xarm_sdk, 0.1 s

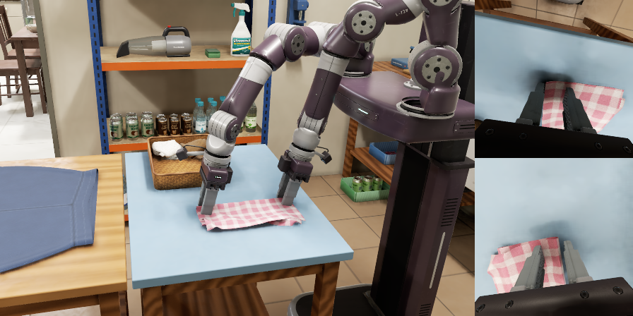R 566 61 816, 21 -1 -98, 0 -100 0, 33. L 345 58 817, 26 0 -97, 1 100 0, 32. Base. Camera 756 1064 1398, -24 -89 -40, -97 25 3
right.set_servo_cartesian([566.0, 61.1, 816.2, 179.8, -12.1, -0.2])
right.set_gripper_position(296)
left.set_servo_cartesian([345.0, 58.5, 816.7, -179.9, 15.0, 179.6])
left.set_gripper_position(286)
base.move(0.0, 0.0, 0.0)

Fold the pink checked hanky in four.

right.set_servo_cartesian([566.0, 60.7, 812.3, 179.8, -12.1, -0.2])
right.set_gripper_position(215)
left.set_servo_cartesian([344.3, 58.6, 813.0, -179.9, 15.0, 180.1])
left.set_gripper_position(213)
base.move(0.0, 0.1, 0.0)
